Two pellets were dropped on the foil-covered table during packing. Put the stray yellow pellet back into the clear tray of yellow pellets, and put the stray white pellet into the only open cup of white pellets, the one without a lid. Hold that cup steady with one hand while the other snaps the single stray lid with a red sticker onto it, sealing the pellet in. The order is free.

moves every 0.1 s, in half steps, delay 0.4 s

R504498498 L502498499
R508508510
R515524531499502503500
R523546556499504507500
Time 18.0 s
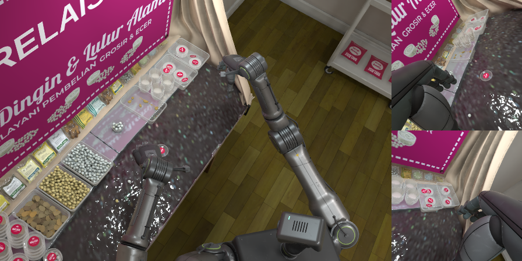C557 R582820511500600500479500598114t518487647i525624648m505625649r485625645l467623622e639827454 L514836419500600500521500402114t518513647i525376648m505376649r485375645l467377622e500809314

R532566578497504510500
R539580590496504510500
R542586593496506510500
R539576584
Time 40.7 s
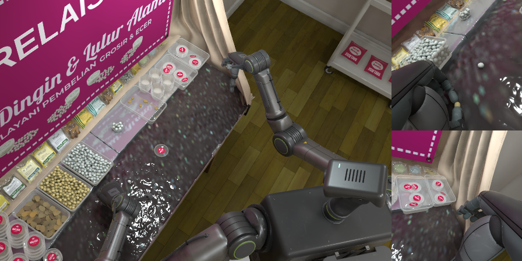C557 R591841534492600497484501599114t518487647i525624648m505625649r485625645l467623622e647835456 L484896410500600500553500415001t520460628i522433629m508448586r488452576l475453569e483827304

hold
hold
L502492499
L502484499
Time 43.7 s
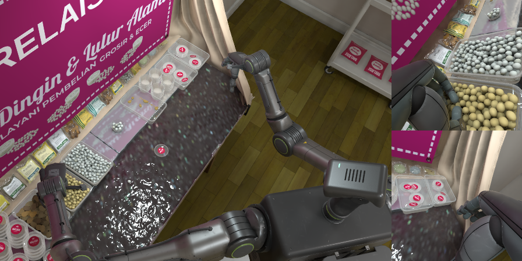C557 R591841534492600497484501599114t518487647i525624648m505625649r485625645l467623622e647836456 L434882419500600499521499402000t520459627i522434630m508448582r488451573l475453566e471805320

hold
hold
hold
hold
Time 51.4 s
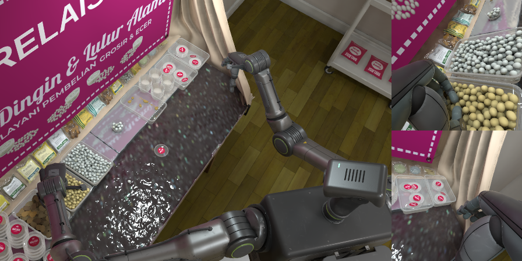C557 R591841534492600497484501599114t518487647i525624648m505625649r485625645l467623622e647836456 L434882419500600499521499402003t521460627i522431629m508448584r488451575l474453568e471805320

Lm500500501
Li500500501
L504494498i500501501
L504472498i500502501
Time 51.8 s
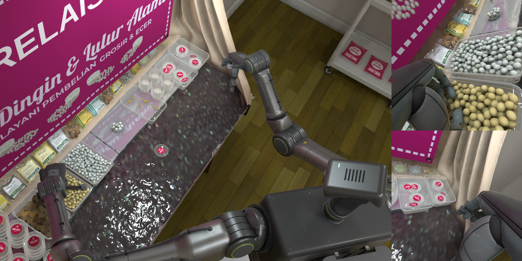C557 R591841534492600497484501599114t518487647i525624648m505625649r485625645l467623622e647836456 L434882419500600499521499402013t521465628i521422629m507448587r488452578l475454571e471805320

L508448499500504500500t500500501i500502500
L528430504500514500500
L554426510501526502500t500499500
L583440518500540500500
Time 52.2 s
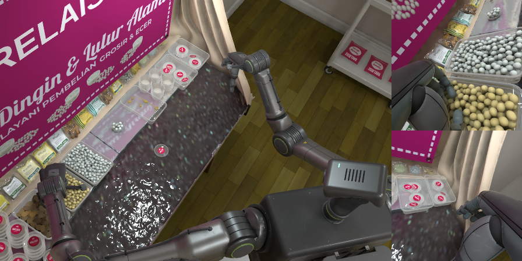C557 R591841534492600497484501599114t518487647i525624648m505625649r485625645l467623622e647836456 L434882419500600499521499402013t520466628i520421630m507448588r488452578l475454571e471804319

L605458524500552500500
L620480529501560497500t500499500
L628498532502564499500
L632514532501566497500
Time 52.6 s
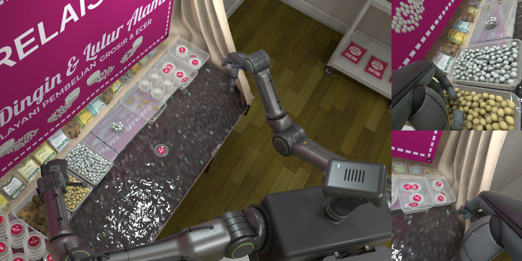C557 R591841534492600497484501599114t518487647i525624648m505625649r485625645l467623622e647836456 L438873421499600499513499401013t520466628i520422630m507448588r488452578l475454571e469791320

L632524532502566499500
L630536531501564497500
L623542532502562499500
L604542527500552500500
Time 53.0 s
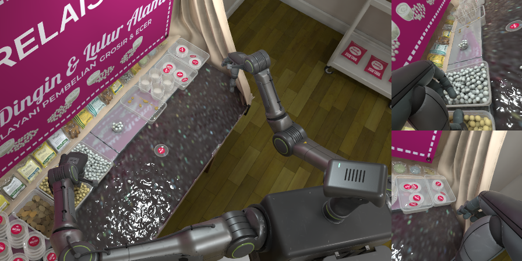C557 R591841534492600497484501599114t518487647i525624648m505625649r485625645l467623622e647835456 L456870426499600500482499402012t521465628i520422630m507448588r488452578l475454571e469795322

L578536522500538500500
L550522512500524500500
hold
hold
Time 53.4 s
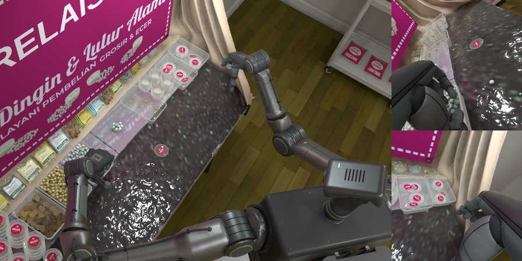C557 R591841534492600497484501599114t518487647i525624648m505625649r485625645l467623622e647836456 L475876431499600500449500414012t521465628i520422630m507448588r488452578l475454571e471816328

hold
L502498499
hold
L502498499
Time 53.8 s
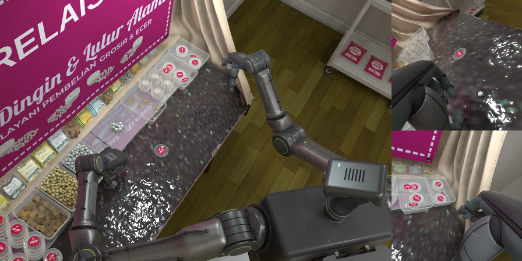C557 R591841534492600497484501599114t518487647i525624648m505625649r485625645l467623622e647836456 L483880433499600500438500421012t521465628i520422630m507448588r488452578l475454571e473824332

hold
hold
hold
hold
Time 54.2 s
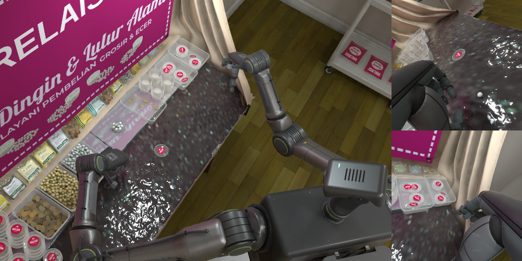C557 R591841534492600497484501599114t518487647i525624648m505625649r485625645l467623622e647836456 L483880433499600500438500422012t521465628i520422630m507448588r488452578l475454571e473825332

hold
hold
hold
hold
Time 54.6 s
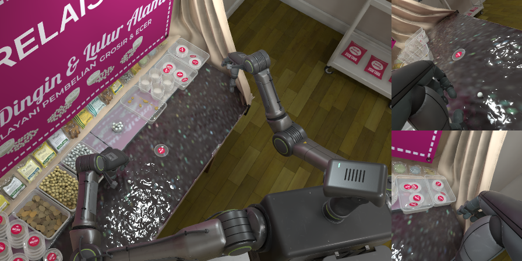C557 R591841534492600497484501599114t518487647i525624648m505625649r485625645l467623622e647836456 L483880433499600500438500422012t521465628i520422630m507448588r488452578l475454571e473825332

hold
hold
hold
hold
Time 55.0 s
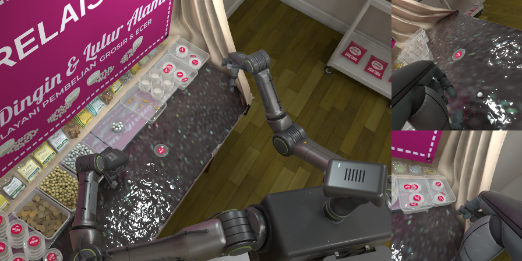C557 R591841534492600497484501599114t518487647i525624648m505625649r485625645l467623622e647835456 L483880433499600500438500422012t521465628i520422630m507448588r488452578l475454571e473825332

hold
hold
hold
hold
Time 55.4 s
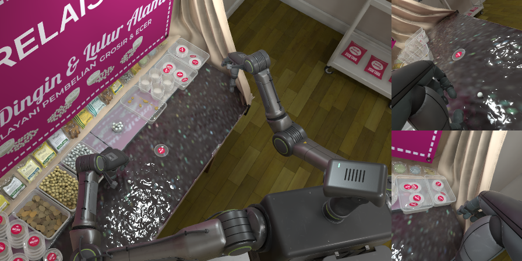C557 R591841534492600497484501599114t518487647i525624648m505625649r485625645l467623622e647835456 L483880433499600500438500422012t521465628i520422630m507448588r488452578l475454571e473825332

hold
hold
hold
hold
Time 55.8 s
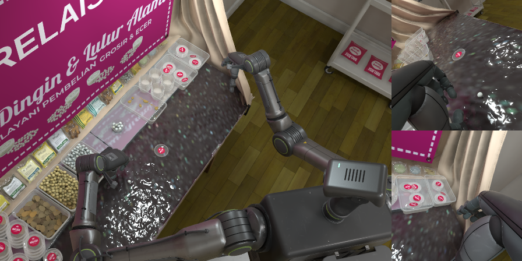C557 R591841534492600497484501599114t518487647i525624648m505625649r485625645l467623622e647835456 L483880433499600500438500422012t521465628i520422630m507448588r488452578l475454571e473825332

hold
hold
hold
hold
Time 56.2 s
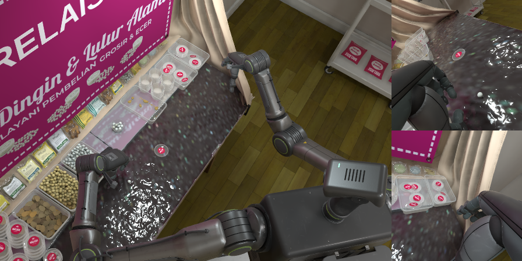C557 R591841534492600497484501599114t518487647i525624648m505625649r485625645l467623622e647835456 L483880433499600500438500422012t521465628i520422630m507448588r488452578l475454571e473825332

hold
hold
hold
hold
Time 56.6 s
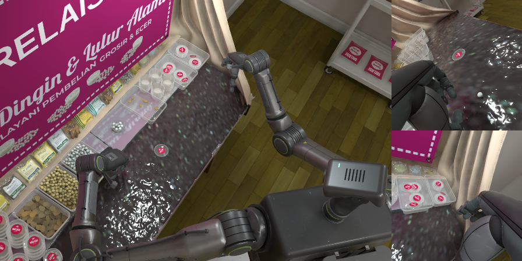C557 R591841534492600497484501599114t518487647i525624648m505625649r485625645l467623622e647835456 L483880433499600500438500422012t521465628i520422630m507448588r488452578l475454571e473825332

hold
hold
hold
hold
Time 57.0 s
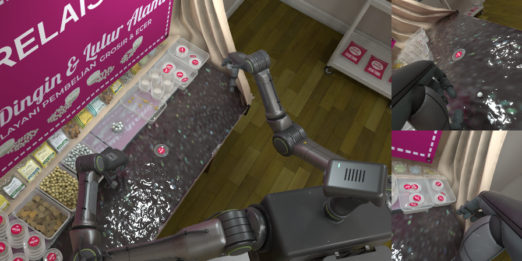C557 R591841534492600497484501599114t518487647i525624648m505625649r485625645l467623622e647835456 L483880433499600500438500422012t521465628i520422630m507448588r488452578l475454571e473825332

hold
hold
hold
hold
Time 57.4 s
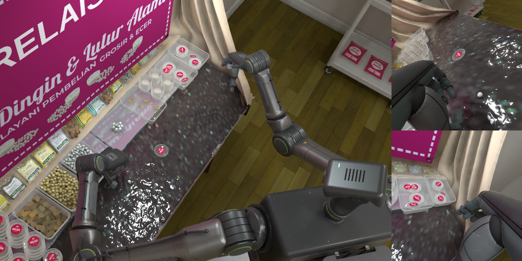C557 R591841534492600497484501599114t518487647i525624648m505625649r485625645l467623622e647835456 L483880433499600500438500422012t521465628i520422630m507448588r488452578l475454571e473825332

hold
hold
hold
hold
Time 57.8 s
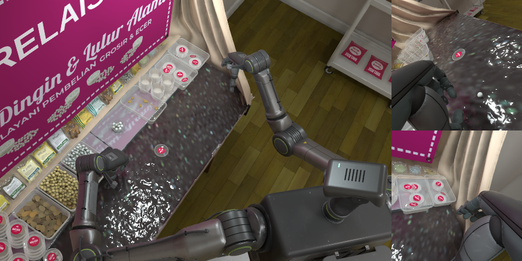C557 R591841534492600497484501599114t518487647i525624648m505625649r485625645l467623622e647835456 L483880433499600500438500422012t521465628i520422630m507448588r488452578l475454571e473825332

hold
hold
hold
hold
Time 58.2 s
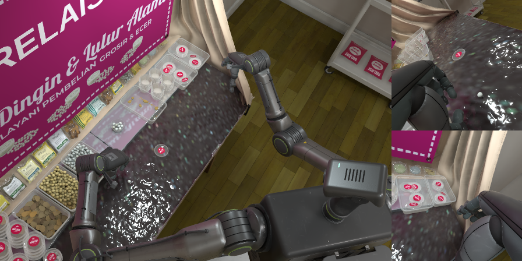C557 R591841534492600497484501599114t518487647i525624648m505625649r485625645l467623622e647835456 L483880433499600500438500422012t521465628i520422630m507448588r488452578l475454571e473825332

hold
hold
hold
hold
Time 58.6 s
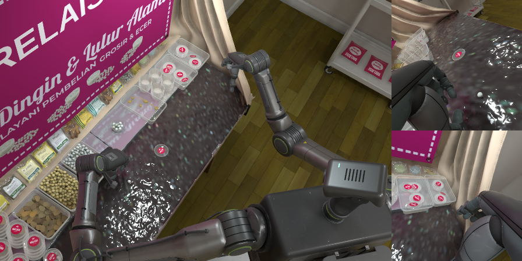C557 R591841534492600497484501599114t518487647i525624648m505625649r485625645l467623622e647835456 L483880433499600500438500422012t521465628i520422630m507448588r488452578l475454571e473825332

hold
hold
hold
hold
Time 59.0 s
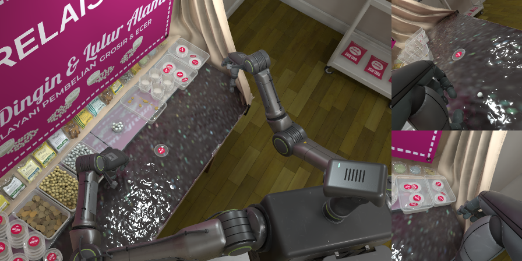C557 R591841534492600497484501599114t518487647i525624648m505625649r485625645l467623622e647835456 L483880433499600500438500422012t521465628i520422630m507448588r488452578l475454571e473825332

hold
hold
hold
hold
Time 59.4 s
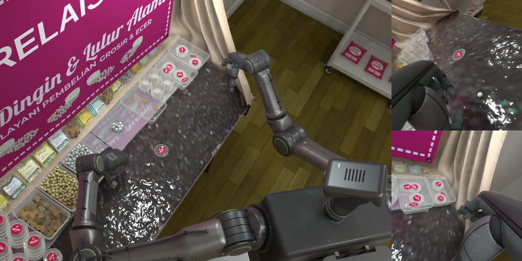C557 R591841534492600497484501599114t518487647i525624648m505625649r485625645l467623622e647835456 L483880433499600500438500422012t521465628i520422630m507448588r488452578l475454571e473825332

hold
hold
hold
L516508498
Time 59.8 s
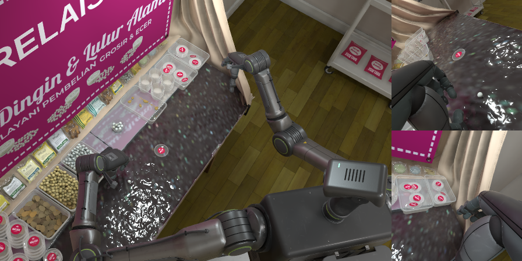C557 R591841534492600497484501599114t518487647i525624648m505625649r485625645l467623622e647835456 L483880433499600500438500422012t521465628i520422630m507448588r488452578l475454571e473825332

L531520496
L545536494499500498500
L554544495
L554554495
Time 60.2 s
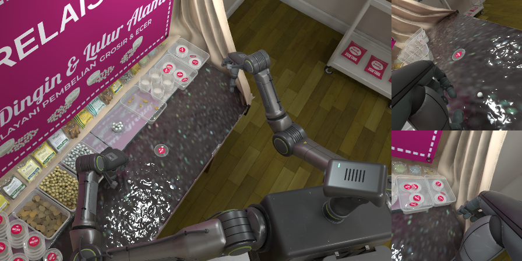C557 R591841534492600497484501599114t518487647i525624648m505625649r485625645l467623622e647835456 L483880433499600500438500422012t521465628i520422630m507448588r488452578l475454571e473825332

L548558496500498500500
L533552497
L521542498
L510526498
